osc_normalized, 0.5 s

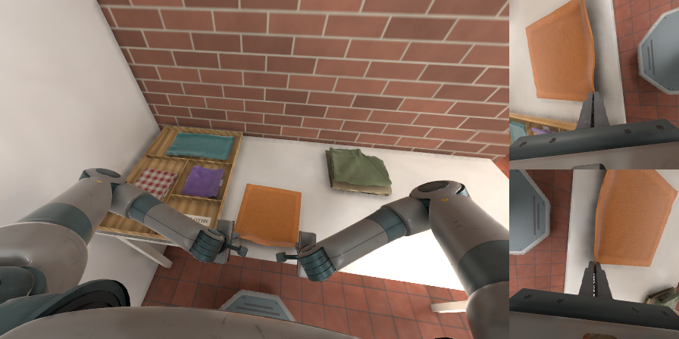R 381 -128 835, 43 0 -90, 90 0 43, 3. L 383 121 840, 43 -14 -89, -90 0 -43, 3. Base. Head 8 50. Camera 132 11 1578, 63 9 -77, 14 -99 0

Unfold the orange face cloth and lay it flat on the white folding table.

[-0.068, 0.002, -0.020, -0.009, -0.051, 0.000, 0.91, -0.070, 0.010, -0.030, 0.006, -0.046, 0.001, 1.00, 0.000, 0.000, 0.000, 0.000, 0.000]
